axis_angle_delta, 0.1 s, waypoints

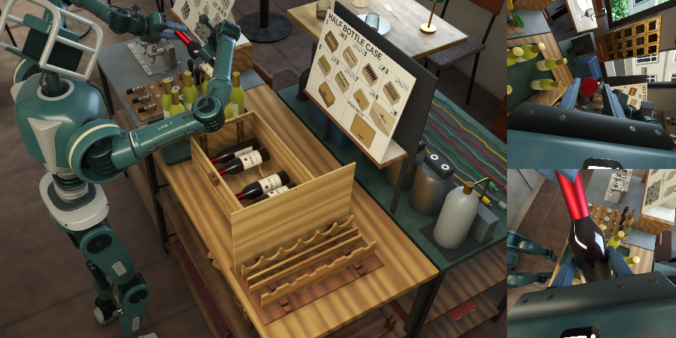R 534 28 411, -9 65 -75, 93 32 17, 57. L 493 102 482, 89 -16 -44, 29 -55 78, 40. Base. Camera -251 -1348 1483, 41 57 -72, 81 -59 0

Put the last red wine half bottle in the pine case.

right position: 0.0 0.0 0.4; rotation: 0.22 -0.97 -0.11 0.7; gripper: 4.7
left position: -0.1 0.0 -0.2; rotation: 0.75 -0.65 0.06 0.2
base: 0.0 0.1 0.0
